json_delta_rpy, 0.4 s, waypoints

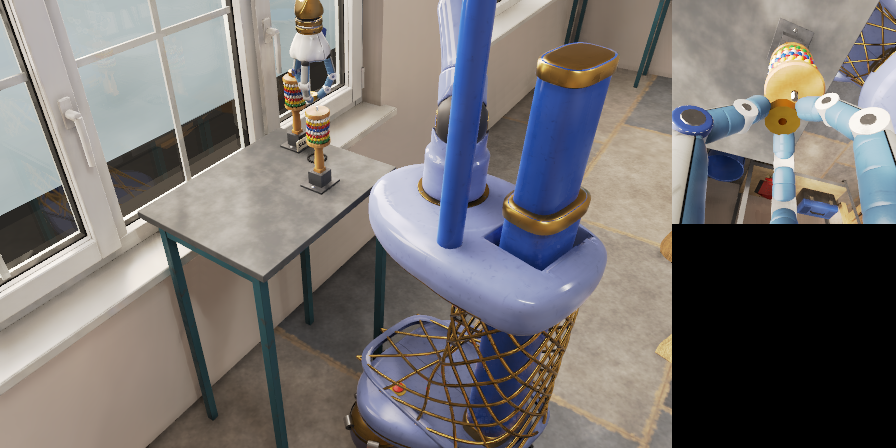R 396 134 1051, 0 0 -100, -100 -8 0, 22, tips 0 -20 146, 16 10 145, -16 9 145. Base. Camera -609 891 1609, 62 -51 -60, -64 -76 -2

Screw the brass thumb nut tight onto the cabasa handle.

{"arm": {"position": {"x": -5.8, "y": -6.7, "z": -8.6}, "rotation": {"roll": -0.1, "pitch": 0.3, "yaw": 0.0}, "grip": 0.06, "thumb": {"thumb_x": 0.0, "thumb_y": 8.8, "thumb_z": -3.9}, "index": {"index_x": -11.7, "index_y": -6.2, "index_z": -5.9}, "middle": {"middle_x": 11.0, "middle_y": -6.7, "middle_z": -5.9}}, "base": {"forward": 0.3, "left": 0.3, "turn_left": 0.0}}
